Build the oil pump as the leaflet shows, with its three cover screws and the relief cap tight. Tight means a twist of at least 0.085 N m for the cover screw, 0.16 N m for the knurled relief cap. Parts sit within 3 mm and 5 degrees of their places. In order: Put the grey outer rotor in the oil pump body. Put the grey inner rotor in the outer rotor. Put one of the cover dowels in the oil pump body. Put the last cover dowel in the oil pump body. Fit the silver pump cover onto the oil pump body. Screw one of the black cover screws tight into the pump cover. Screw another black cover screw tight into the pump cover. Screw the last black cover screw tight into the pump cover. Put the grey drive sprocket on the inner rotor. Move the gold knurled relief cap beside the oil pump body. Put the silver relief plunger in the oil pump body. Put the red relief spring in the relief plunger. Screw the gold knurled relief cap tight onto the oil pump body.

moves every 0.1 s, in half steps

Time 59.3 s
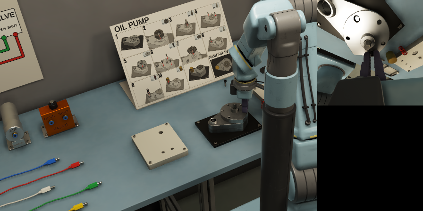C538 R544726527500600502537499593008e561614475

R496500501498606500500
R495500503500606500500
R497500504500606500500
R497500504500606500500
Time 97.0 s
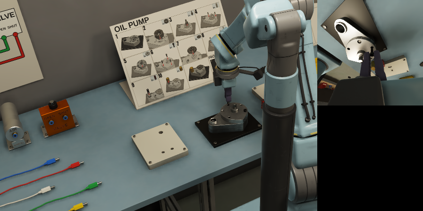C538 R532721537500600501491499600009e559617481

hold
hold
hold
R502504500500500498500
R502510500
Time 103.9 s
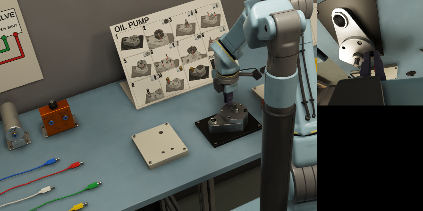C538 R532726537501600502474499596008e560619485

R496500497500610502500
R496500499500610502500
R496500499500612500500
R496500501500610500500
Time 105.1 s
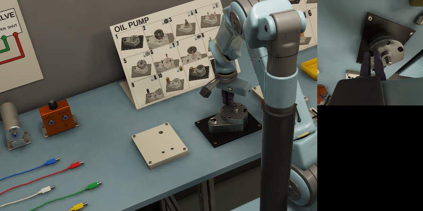C538 R531726539500600501573500432008e543620480

R503500505500616500500
R504500503500614500500
R504502503502616500500
R504502503502616500500
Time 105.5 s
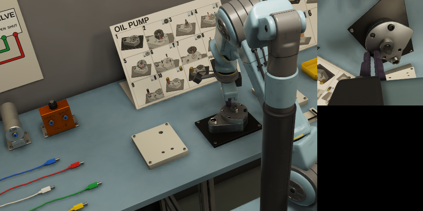C538 R532726539501600500493501400008e536621478

R504502501500616500500
R504502501502614500500
R502500500502602500500
R502500500502558500500
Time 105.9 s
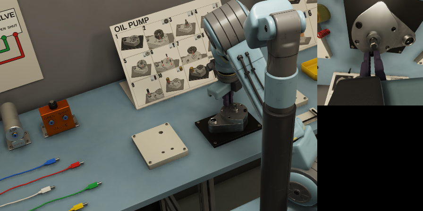C538 R533726539500600500425500434008e528623476

R500500502502518500500
hold
hold
R500500502500498500510
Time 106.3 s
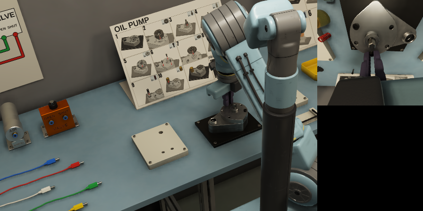C538 R533726539500600501423501437009e527624475

R500500502500498500508
hold
R502502500
R502502502500484500500
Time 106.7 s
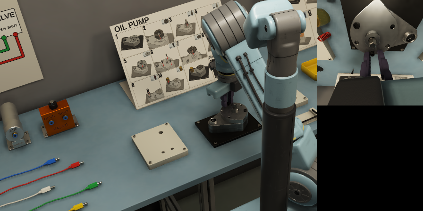C538 R533726539500600501424501435016e527624476

R499500504500440500500
R499500506500402500500
R497500505500386500500
R493500503500384500500
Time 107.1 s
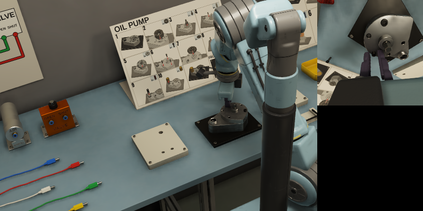C538 R532726540500600501487501401016e533622478

R492498500500384500500
R492498498498382500500
R493500496500382500500
R493500495500382500500
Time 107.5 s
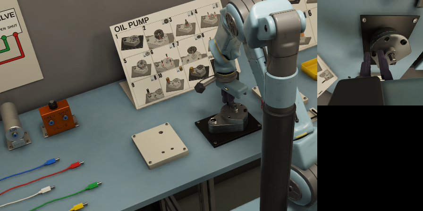C538 R531726540500600501569501428016e541620480

R495500493500382500500
R496500491500382500500
R498500491500386498500
R500500492500386498500
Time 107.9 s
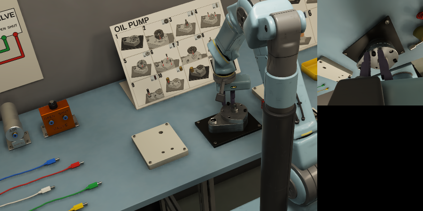C538 R530726538501600501600499509016e547619481

R504500493500388500500
R505500493500388500500
R505500493500390500500
R505500495500390500500
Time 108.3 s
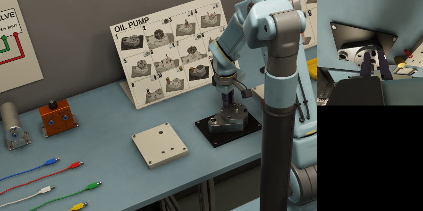C538 R531726536500600501558499581016e553618483

R507500497500390500500
R507500497500388500500
R508500500500390498500
R508500500500394498500
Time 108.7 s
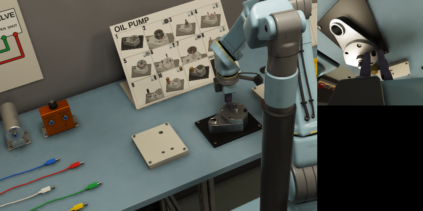C538 R532726536501600502478498598016e559618484

R506500501498392500500
R507500505498390500484
R503500507500420500500
R497500505500466500500
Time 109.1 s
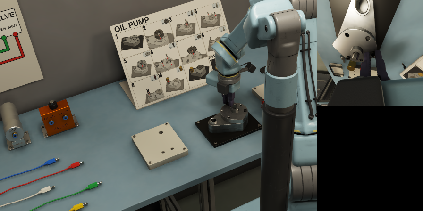C538 R533726537501600502422499563010e564619486

R496500501500522500500
R496500497500576502500
R496500497500604502500
R496500497500612500500
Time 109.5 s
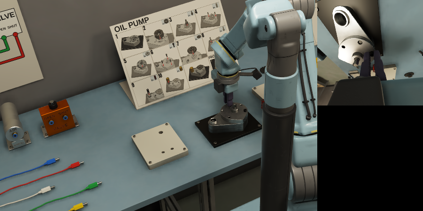C538 R532726537500600501460499592008e561619486

R496500497500610500500
R496500499500610500500
R496500499500610500500
R496500501500610500500
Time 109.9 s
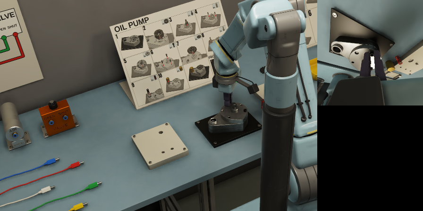C538 R531726537500600501552499586008e555618483

R496500501500610500500
R497500504500610500500
R497500504500610500500
R499500504500614500500
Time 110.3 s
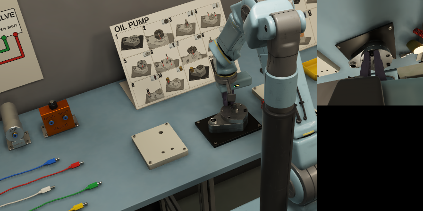C538 R531726538501600501599499517008e549619482

R499500504500614500500
R501500504500616500500
R501500504500616500500
R501500504500616500500e465506491
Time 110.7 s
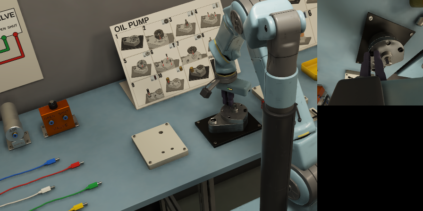C538 R531726539501600501575500434008e543620480

R503500505500616500500
R504502503502614500500
R504502503502616500500
R504502503500616500500
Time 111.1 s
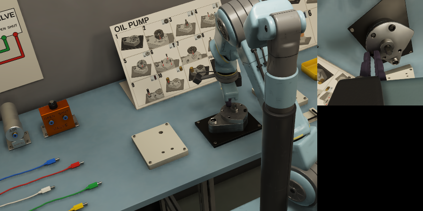C538 R532726539501600500496500400008e536621478

R504502501500616500500
R504502501502616500500
R504502501502604500500
R502500500502562500500
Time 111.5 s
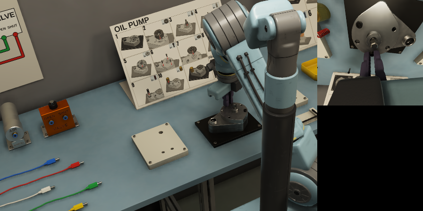C538 R533726539500600500425500434008e527624476

hold
hold
R500500502500500500510
R500500502500500500507
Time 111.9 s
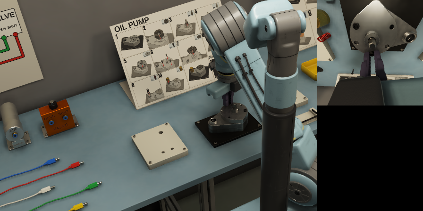C538 R533726539500600500423500437013e526624476

hold
R502502500
hold
R500500502500468500500
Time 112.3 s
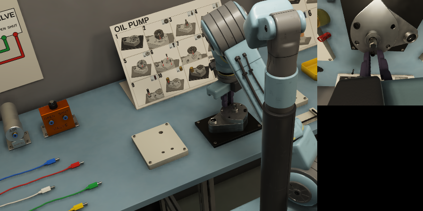C538 R533727539500600500423500436016e526624476

R499500506500420500500
R499500506500392500500
R495500503500382500500
R492498500500384500500
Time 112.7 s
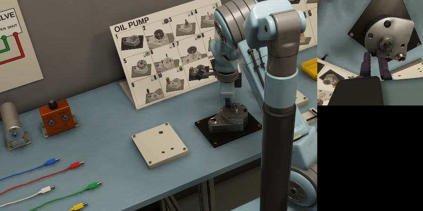C538 R532727540500600501486501401016e534622478

R492500500500384500500
R492500498500384500500
R493500495500384500500
R495500493498382500500
